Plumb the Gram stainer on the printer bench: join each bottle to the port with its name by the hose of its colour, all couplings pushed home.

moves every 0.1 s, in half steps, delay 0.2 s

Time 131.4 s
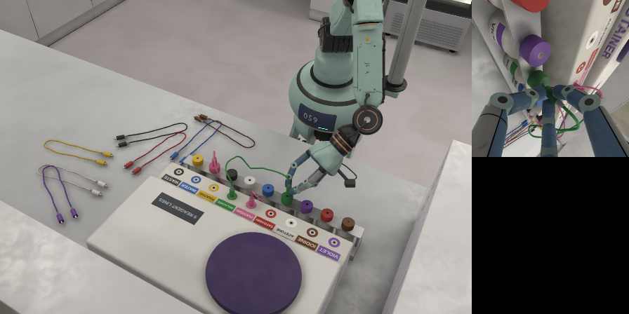C545 R538724447430565471439424478011t500485646i512505649m488504649e582626531

R500506500
R500506500
R500506500
R500508500
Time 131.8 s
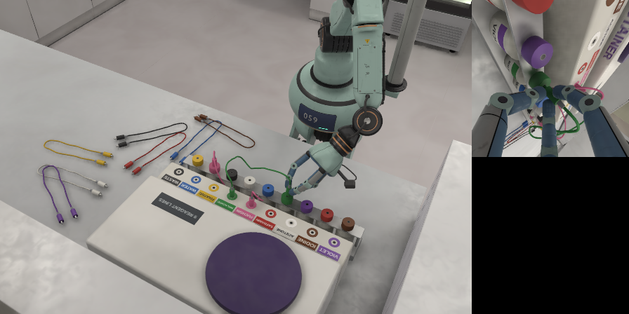C545 R538725447430565471439424478011t500485646i512505649m488504649e582627530

R500500500
R499498499
hold
hold
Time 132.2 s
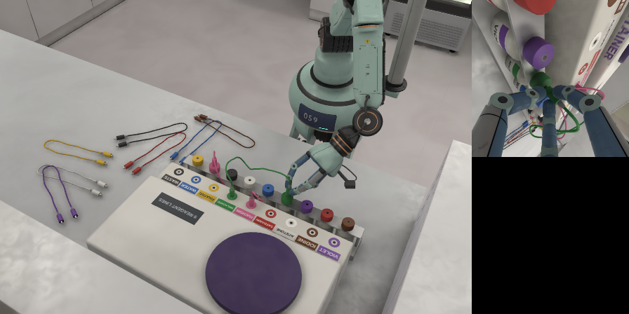C545 R538725447430565471439424478011t500485646i512505649m488505649e582627530

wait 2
R500502500
R499504501
hold
R497506500
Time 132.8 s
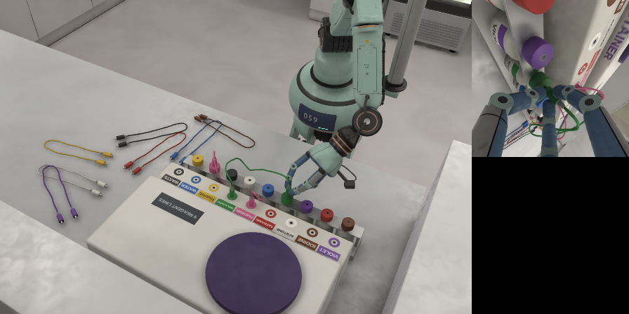C545 R538725447430565471439424478011t500485646i512505649m488505649e582627530

hold
hold
hold
hold
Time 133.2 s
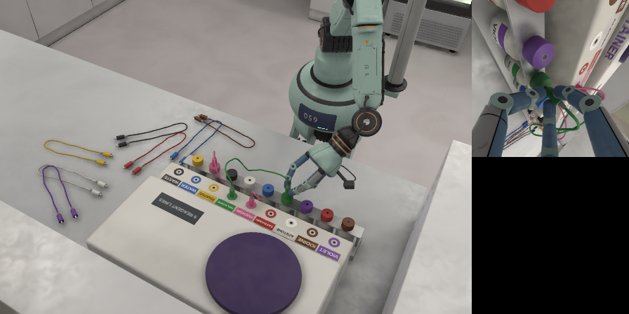C545 R538726447430565471439424478011t500485646i512506649m488505649e582627530

Ri501501500m500501499
Ri503502500m494504500
Ri504502500
Rm493503500
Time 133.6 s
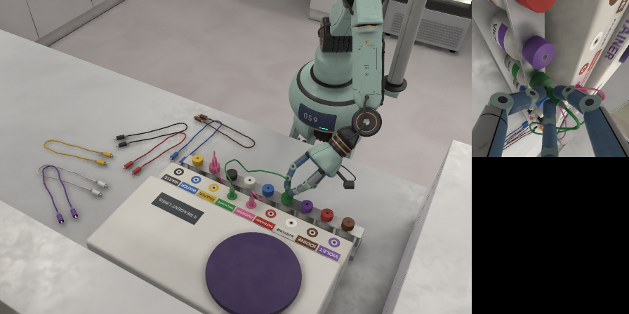C545 R538726447430565471439424478012t500485646i512506650m488506649e582627530

Ri501501499m498501499
Ri501501498
Rm502500498
hold
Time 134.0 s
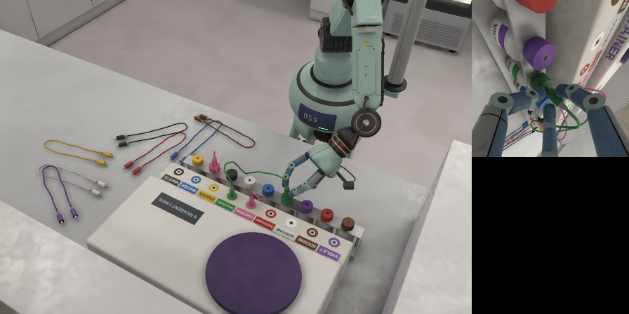C545 R538726447430565471439424478019t500485646i515508649m482509648e582627530

Ri501501499
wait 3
R496492499504500493500t500495500i501501500m499501500
R490486499508500486500
R487482499510500481500t500496500
R489482497510500481500
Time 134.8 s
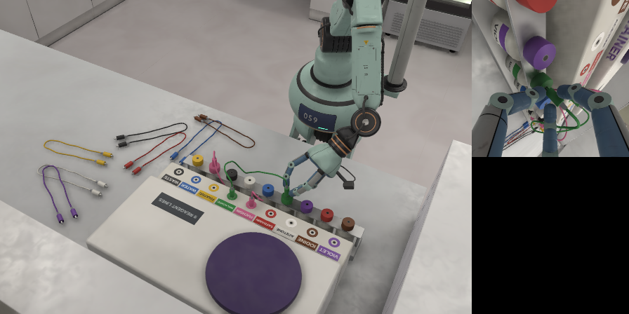C545 R537726447431567472437426477020t500484647i516509647m484509647e581627530

R494488497505500489500
hold
R500500500
hold
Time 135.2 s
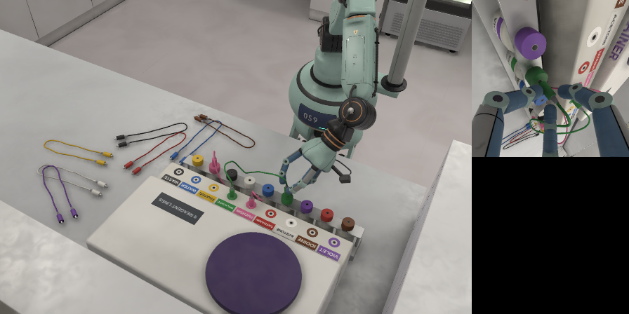C545 R535722446440576476429435472024t500480647i517510647m483510647e578625532

Ri494497501m506497501
Ri490494497m510494497
Ri490494496m511494496
Ri488493494m512493494
Ri488493493m512494493
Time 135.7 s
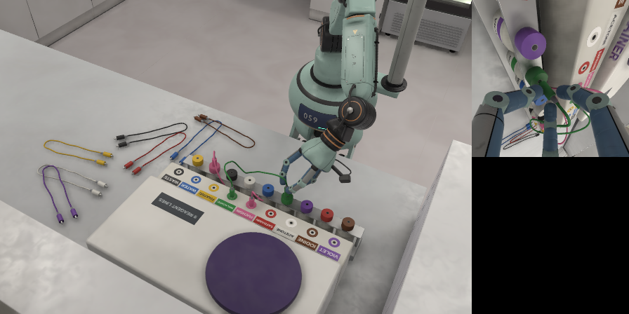C545 R535722446440576476429435472018t500480647i513508647m487508647e578625532

Ri488494492m513495492
Ri488496493m512497493
hold
Ri489498494
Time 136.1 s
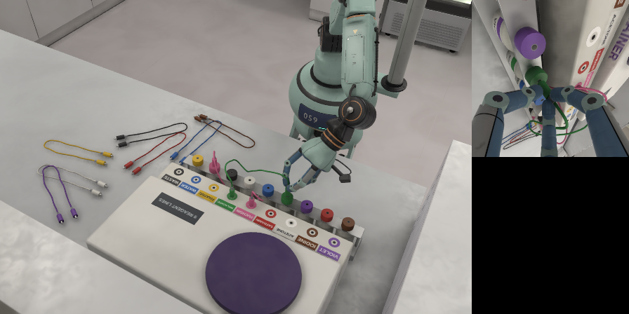C545 R535722446440576476429435472010t500480646i509503644m491502644e578625532

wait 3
R499504499
R500506497
R500508497
R501508499
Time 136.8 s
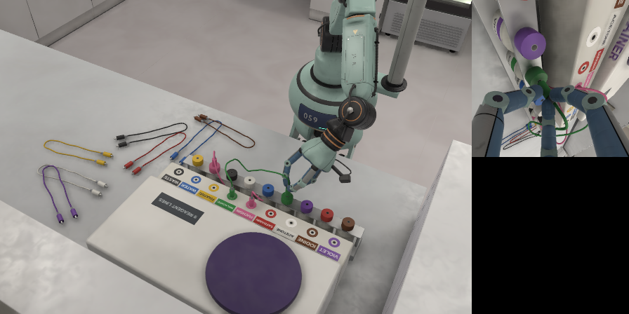C545 R535722446440576476429435472010t500480646i509503644m491502644e578625532

R501510499
hold
R499512499
R499514499
